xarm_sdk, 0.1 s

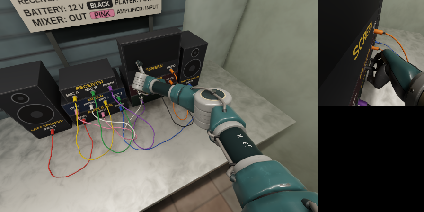R 759 -21 106, 49 16 -86, 31 -95 0, 2, tips 15 34 106, 19 57 109, 7 45 63, -10 43 56, -22 42 51. Base. Camera 131 -7 652, 67 -3 -74, -5 -100 0
arm.set_servo_cartesian([759.4, -21.0, 106.3, -180.0, -31.0, 18.0])
arm.set_gripper_position(15)
arm.move_thumb(15.4, 34.5, 106.1)
arm.move_index(18.8, 57.1, 108.7)
arm.move_middle(6.6, 45.3, 62.7)
arm.move_ring(-9.7, 43.3, 55.6)
arm.move_little(-22.0, 42.1, 50.8)
base.move(0.0, 0.0, 0.0)

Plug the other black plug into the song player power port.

arm.set_servo_cartesian([764.0, -16.3, 107.8, -179.8, -31.2, 18.3])
arm.set_gripper_position(0)
arm.move_thumb(20.1, 49.2, 98.5)
arm.move_index(21.6, 41.4, 98.5)
arm.move_middle(6.6, 44.6, 62.6)
arm.move_ring(-9.8, 43.5, 55.4)
arm.move_little(-21.7, 42.1, 50.8)
